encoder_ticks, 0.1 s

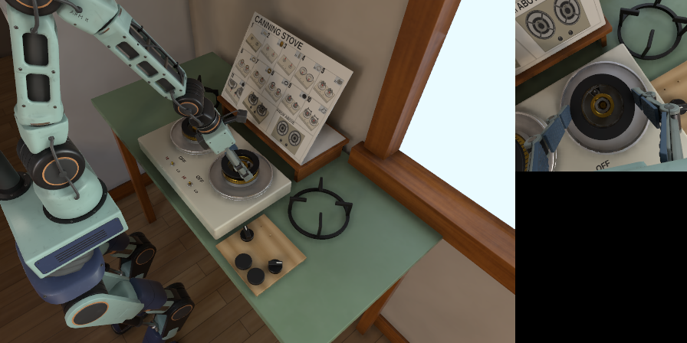R joints -2 12 -19 137 24 8 -22, 444 -116 120, 39 -12 -91, -28 -96 0, 108. Torso joints 355. Base. Camera 28 -707 895, 42 51 -75, 78 -62 1
2023,2183,1835,3609,2322,2140,1793,108,355,0,0,2048

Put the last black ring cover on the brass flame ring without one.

2038,2186,1848,3611,2329,2135,1784,99,355,0,0,2048
